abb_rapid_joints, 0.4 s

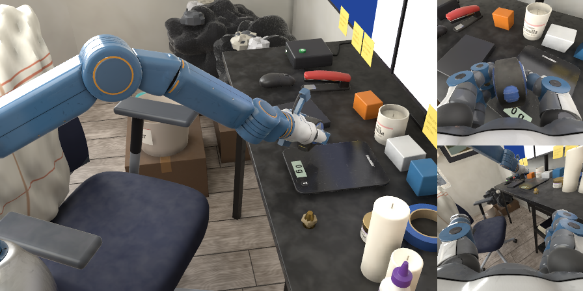R joints 32 40 3 135 85 66 -72, 387 -94 134, 42 90 -7, 84 -42 -35, 115, tips 0 -72 116, 15 70 117, -15 70 117. L joints 6 59 -13 67 73 -26 24, 738 406 104, 68 51 -53, 60 -80 0, 27, tips 0 24 114, 15 -27 117, -15 -24 117. Torso joints 132. Camera 443 -481 759, 7 80 -60, 99 -12 -4
T_ROB_R: MoveAbsJ [32.1,39.7,3.1,135.0,84.9,66.3,-72.3], vmax, fine, tool0;
T_ROB_R: g_MoveTo 114.6;
T_ROB_R: Set_thumb [0.0,-71.6,115.8];
T_ROB_R: Set_index [15.3,70.4,117.4];
T_ROB_R: Set_middle [-15.3,70.4,117.4];
T_ROB_L: MoveAbsJ [6.3,58.8,-12.7,66.7,73.1,-25.8,24.0], vmax, fine, tool0;
T_ROB_L: g_MoveTo 27.0;
T_ROB_L: Set_thumb [0.0,24.3,114.0];
T_ROB_L: Set_index [15.5,-26.6,116.8];
T_ROB_L: Set_middle [-15.2,-24.0,116.6];
Set_torso [132.5];

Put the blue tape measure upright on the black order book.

T_ROB_L: MoveAbsJ [6.2,58.4,-12.7,66.9,73.4,-25.9,23.6], vmax, fine, tool0;
T_ROB_L: g_MoveTo 12.1;
T_ROB_L: Set_thumb [0.0,12.7,108.4];
T_ROB_L: Set_index [14.7,-13.8,111.1];
T_ROB_L: Set_middle [-15.1,-13.5,111.2];
